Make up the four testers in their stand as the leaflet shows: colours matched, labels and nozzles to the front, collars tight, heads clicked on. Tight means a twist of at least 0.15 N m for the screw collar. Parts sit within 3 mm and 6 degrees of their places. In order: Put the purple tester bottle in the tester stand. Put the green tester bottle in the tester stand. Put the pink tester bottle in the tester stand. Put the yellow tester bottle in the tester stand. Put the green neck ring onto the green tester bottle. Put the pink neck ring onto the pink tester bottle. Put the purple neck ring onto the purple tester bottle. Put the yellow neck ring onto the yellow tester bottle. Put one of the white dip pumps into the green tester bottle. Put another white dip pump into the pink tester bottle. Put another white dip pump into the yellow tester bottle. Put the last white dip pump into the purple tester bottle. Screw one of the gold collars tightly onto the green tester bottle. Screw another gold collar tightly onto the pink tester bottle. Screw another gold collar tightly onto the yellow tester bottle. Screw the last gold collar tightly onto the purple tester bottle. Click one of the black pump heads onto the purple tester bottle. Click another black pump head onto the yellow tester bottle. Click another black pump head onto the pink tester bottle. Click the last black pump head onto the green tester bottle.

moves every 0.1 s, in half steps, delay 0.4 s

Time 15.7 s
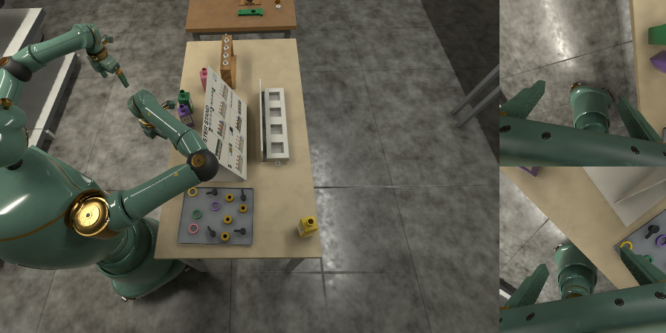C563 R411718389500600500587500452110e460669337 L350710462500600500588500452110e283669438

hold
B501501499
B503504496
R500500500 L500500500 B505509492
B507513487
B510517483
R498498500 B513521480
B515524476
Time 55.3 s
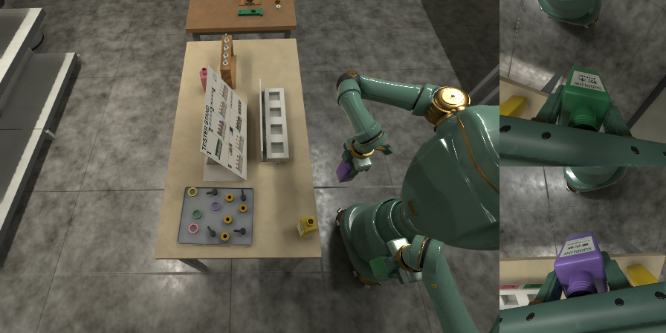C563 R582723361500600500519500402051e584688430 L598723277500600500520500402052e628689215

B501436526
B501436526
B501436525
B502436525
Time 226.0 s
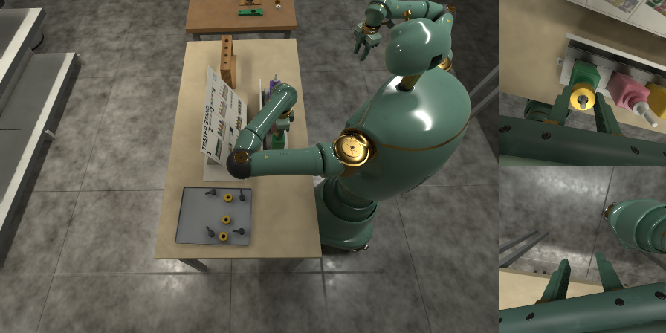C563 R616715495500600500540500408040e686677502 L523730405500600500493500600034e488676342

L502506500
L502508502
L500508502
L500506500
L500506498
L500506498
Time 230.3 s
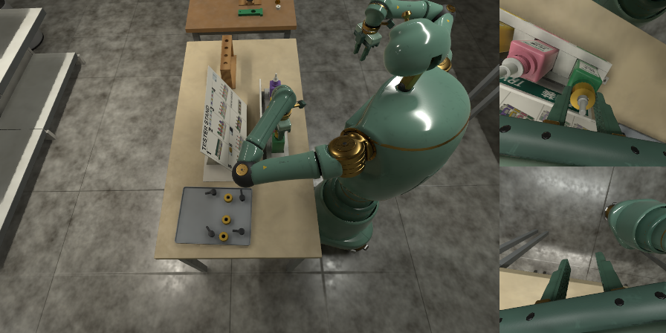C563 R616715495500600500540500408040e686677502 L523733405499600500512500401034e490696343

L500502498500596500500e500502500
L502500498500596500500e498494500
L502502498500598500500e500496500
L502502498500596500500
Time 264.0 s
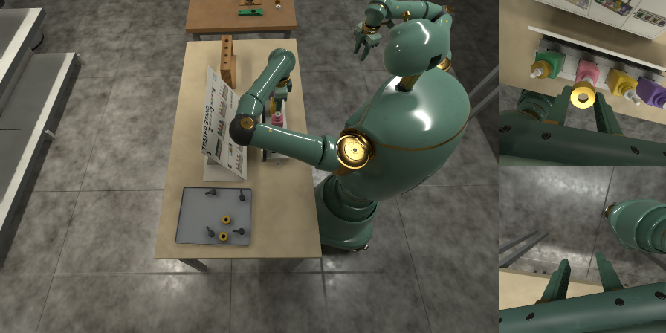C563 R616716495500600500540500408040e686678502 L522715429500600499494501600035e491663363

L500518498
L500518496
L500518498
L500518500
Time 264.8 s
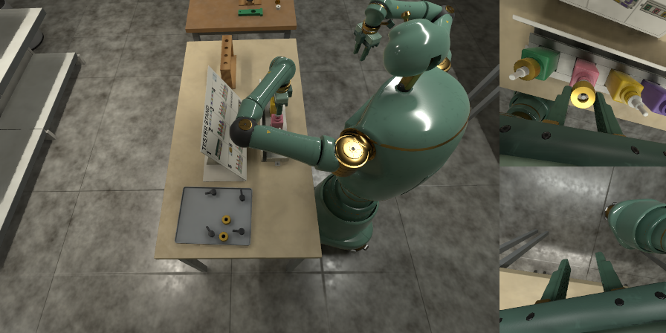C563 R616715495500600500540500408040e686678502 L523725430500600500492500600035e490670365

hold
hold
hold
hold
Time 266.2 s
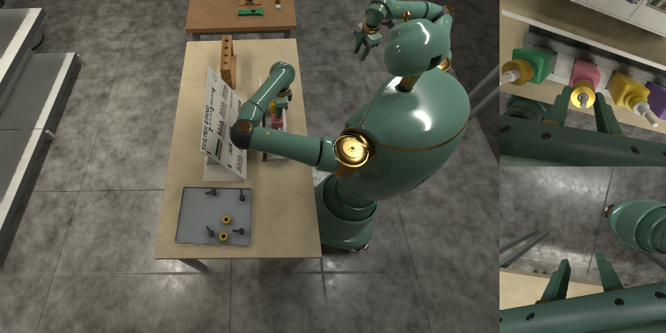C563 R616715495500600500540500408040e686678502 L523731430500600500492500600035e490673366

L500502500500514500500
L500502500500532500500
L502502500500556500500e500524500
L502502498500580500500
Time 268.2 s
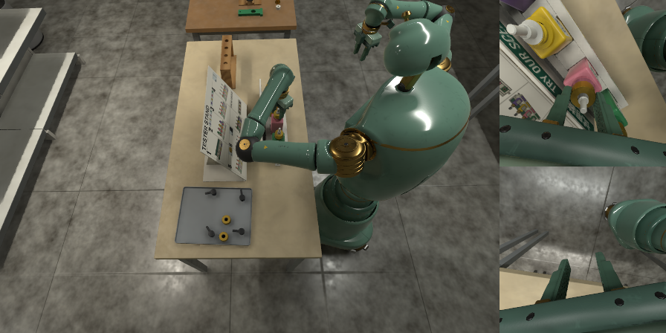C563 R616715495500600500540500408040e686678502 L522733430500600500558500418035e493697367

L502500500500602500500e502502502
L502500500500600500500e500500502
L502500500500600500500e500496500
L502500500500600500500e500498502
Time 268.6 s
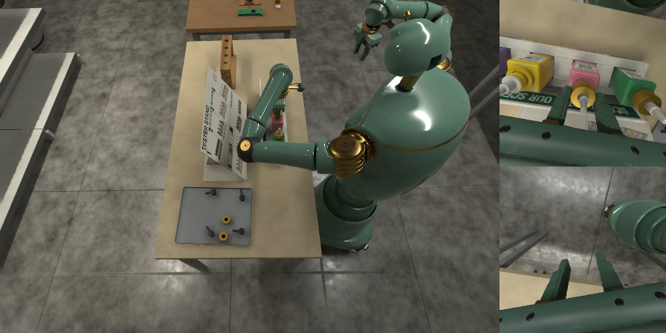C563 R616715495500600500540500408040e686678502 L522733430500600500484500401035e494699367

L502500500500600500500e502502502
L502500500500600500500e502504502
L502500498500600500500e500502500
L502500498500600500500e498500498
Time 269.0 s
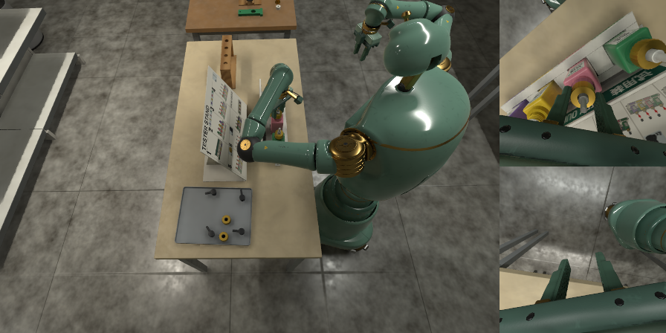C563 R616715495500600500540500408040e686678502 L522733430500600500420500440035e494699368

L502500498500600500500e500502498
L502500498500600500500e502504500
L502500498500596500500
L502500500500588500500
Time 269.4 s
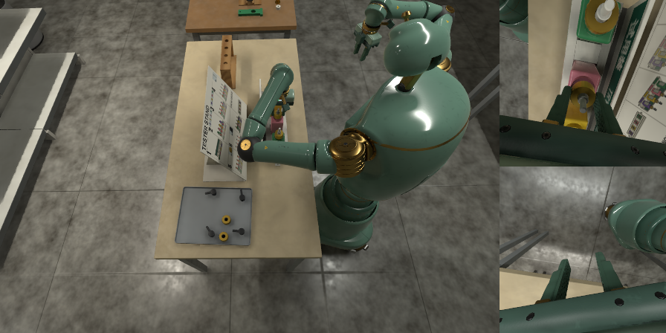C563 R616715495500600500540500408040e686678502 L523733431500600500401500512035e494699368

L502500500500566500500
L502500498500540500500
L502500498500520500500
hold
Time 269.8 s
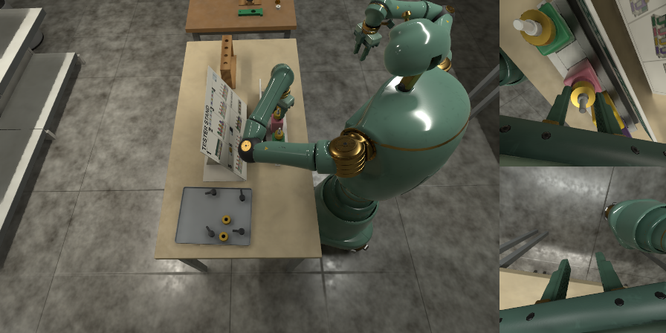C563 R616715495500600500540500408040e686678502 L523733431500600500436500576035e494701368

hold
L500500500500500498514
L500500500500500498512
hold
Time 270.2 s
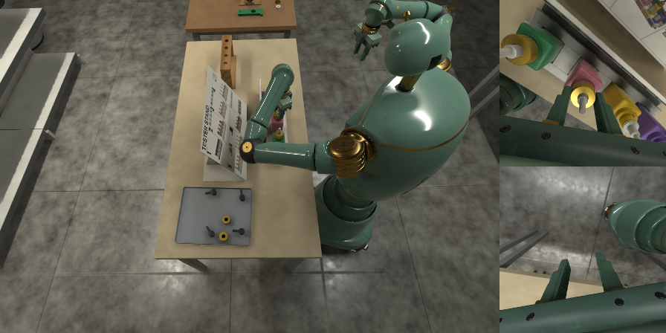C563 R616715495500600500540500408040e686678502 L523733431500600500459500591035e495703369

hold
L500500498500498500500
L500500498500484500500
L502500498500466500500
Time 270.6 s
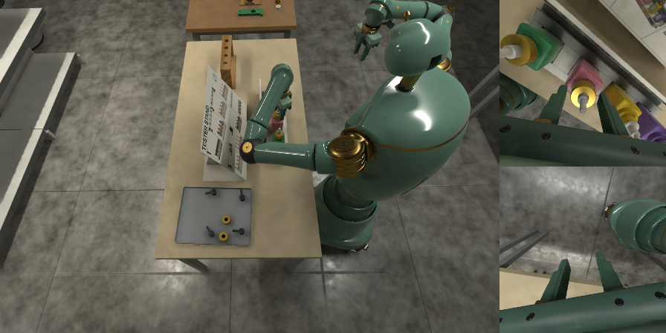C563 R616715495500600500540500408040e686678502 L523733431500600500459500591047e496704369

L502498500500440500500
L500500500500414500500
L500498500500400500500e490472496
L500498498500396500500
L500500498500396500500
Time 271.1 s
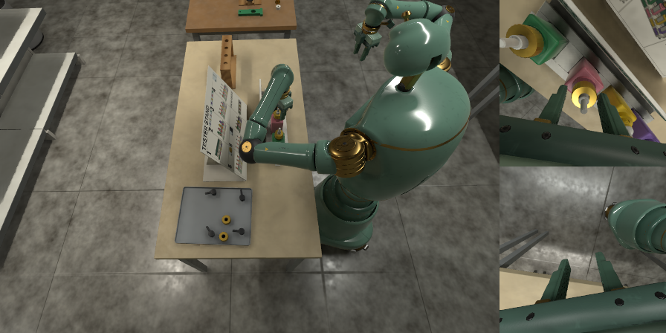C563 R616715495500600500540500408040e686678502 L523733430501600500442500581047e495703368

L500498500500394500500
L500498500500394500500
L500498500500394500500e494472498
L500500500500394500500
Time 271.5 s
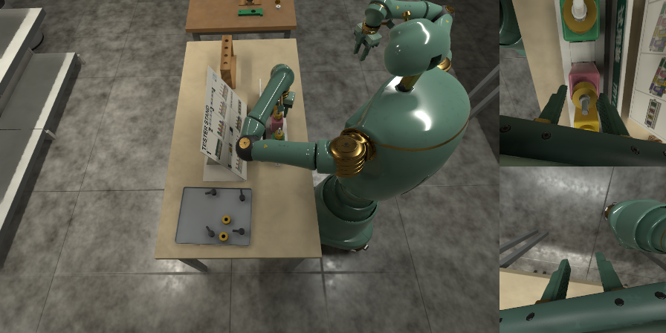C563 R616715495500600500540500408040e686678502 L523733430500600500402500519047e493696367

L500500500500394500500
L498498500500392500500
L500498500500394500500
L500500498500394500500
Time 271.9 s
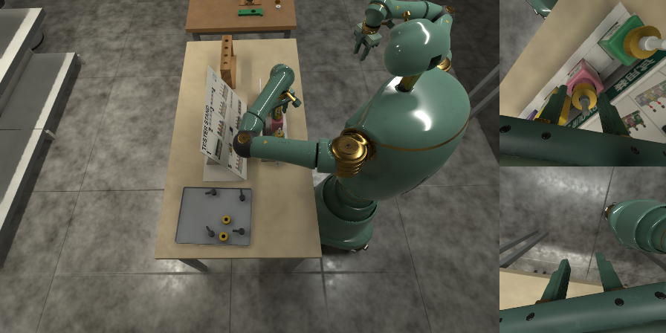C563 R616715495500600500540500408040e686678502 L523733430500600500419500441047e491689366

L500500498500394500500
L500500500500394500500
L500500500500394500500e500478500
L500500498500394500500
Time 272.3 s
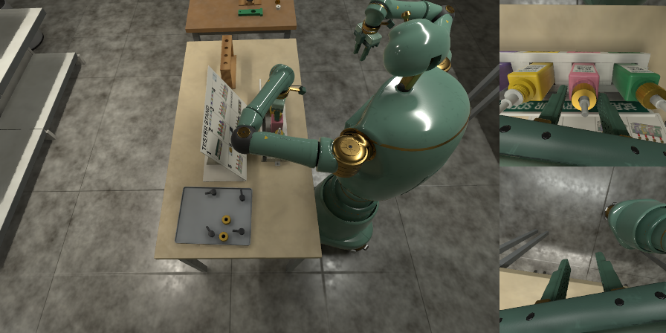C563 R616715495500600500540500408040e686678502 L523733430500600500488500401047e490681366

L498498498500394500500
L498496498500394500500
L500498498500394498500
L502500498500394498500
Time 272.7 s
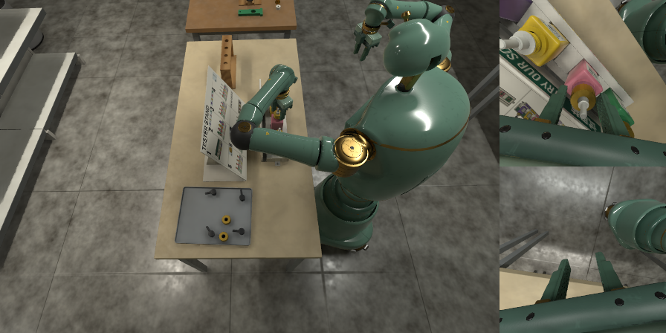C563 R616715495500600500540500408040e686678502 L523734430500600500564500423047e490675366

L500500498500394500500
L500498498500394500500
L502498498500394500500
L502498498500392500500
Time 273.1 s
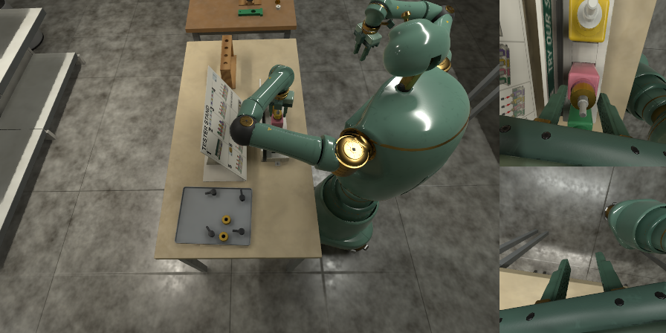C563 R616715495500600500540500408040e686678502 L523734430500600500600500494047e491669366

L502500500500394500500
L500500500500398500500
L500498500500406500500
L500498498500430500500
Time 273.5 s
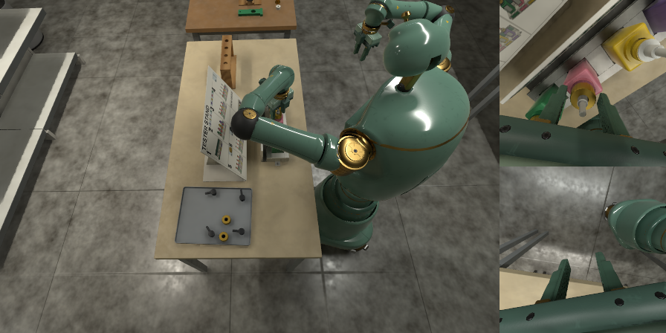C563 R616715495500600500540500408040e686678502 L523734430500600500572500569047e492662367

L500498498500456500500
L500498500500478500500
hold
hold
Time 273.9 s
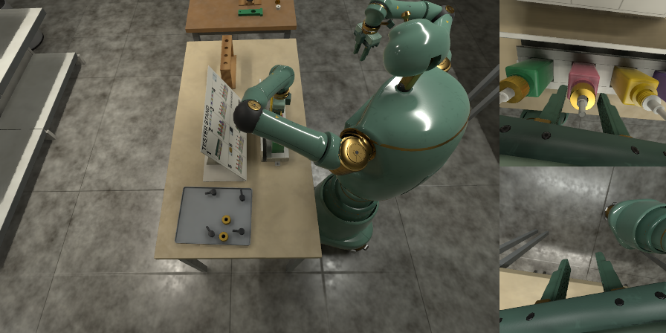C563 R616715495500600500540500408040e686678502 L523734430500600500507500600047e494655368

L502500498502500500496
hold
L500498500500500500496
hold
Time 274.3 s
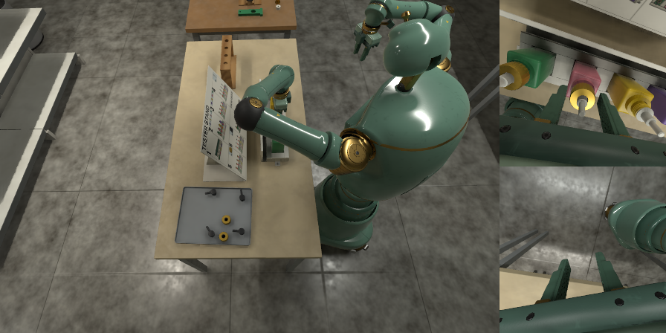C563 R616715495500600500540500408040e686678502 L523734430500600500492500600047e495653369

L500500500500502500496
hold
L500500498500500500496
hold
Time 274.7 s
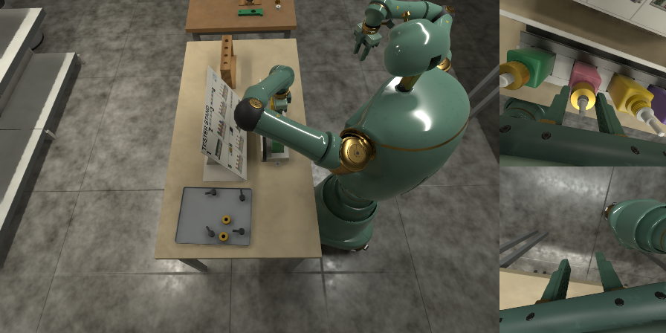C563 R616715495500600500540500408040e686678502 L523733430500600500492500600039e495653368

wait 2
L502500500500512500500
L502500500500530500500
L500500498500556500500
L500500498500578500500
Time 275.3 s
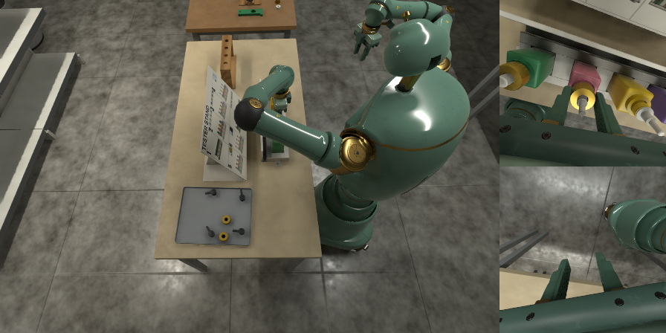C563 R616715495500600500540500408040e686678502 L523733430500600500492500600035e495653368

L500500498500590500500
L502500500498596500500
L502498500498598500500
L502498500500600500500
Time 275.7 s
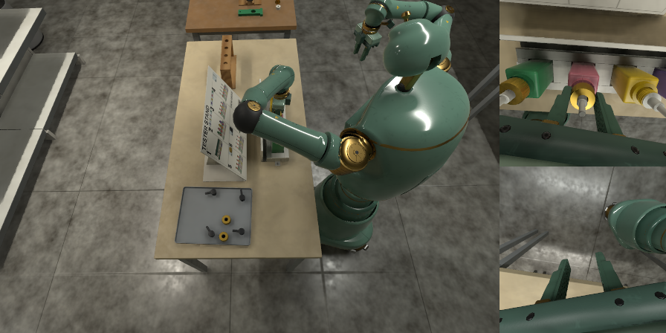C563 R616715495500600500540500408040e686678502 L523734430500600500524500597035e494655368

L500498498500598500500
L500500498500598500500
L500500498500598500500
L500500498500598500500
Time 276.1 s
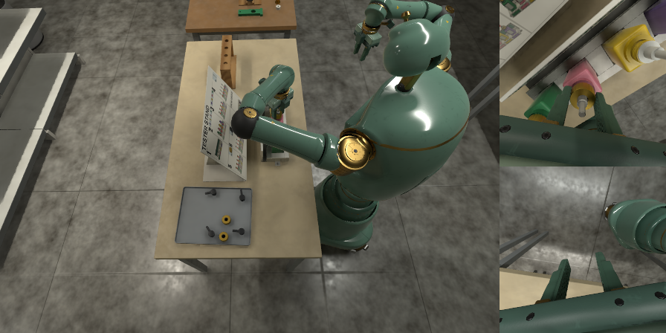C563 R616715495500600500540500408040e686678502 L523733430500600500583500556035e492661367

L500500498500600500500e496536498
L500500498500600500500
L500502500500600500500
L500502500500598500500
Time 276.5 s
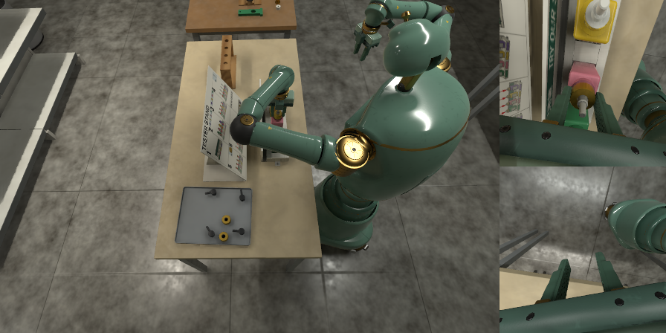C563 R616715495500600500540500408040e686678502 L523734430500600500599500484035e491667366

L502500500500598500500
L502500500500598500500
L502500500500598500500
L502500500500598500500
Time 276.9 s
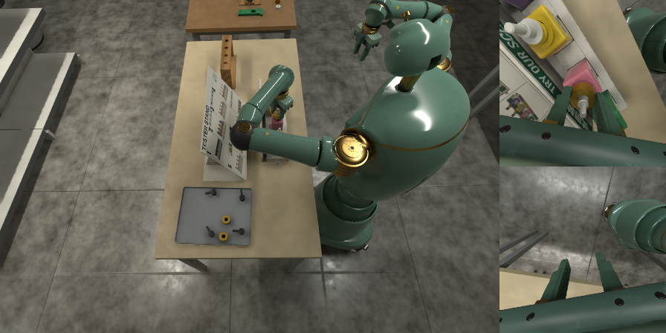C563 R616715495500600500540500408040e686678502 L523734430500600500560500420035e490675365

L500500500500598500500
L500500500500600500500
L500500500502600500500
L502500500502598500500e504538500
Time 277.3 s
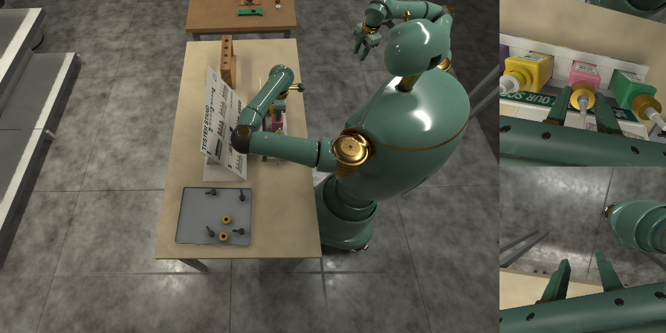C563 R616715495500600500540500408040e686678502 L523734430500600500489500401035e490680366

L502502500500598500500
L502502500500600500500
L500502498500598500500
L500502498500598500500
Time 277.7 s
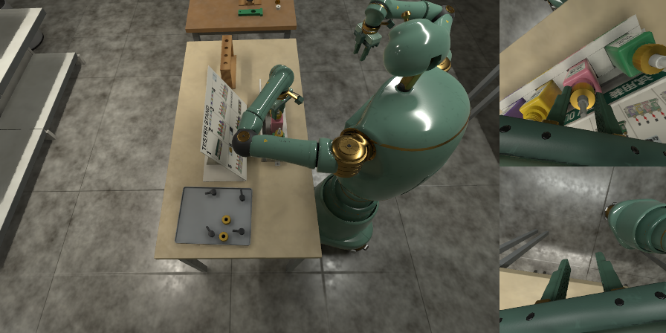C563 R616715495500600500540500408040e686678502 L522734430500600500423500436035e491686366

L500500498500598500500
L500500500500598500500e512534504
L500500500500594500500
L500500498500586500500
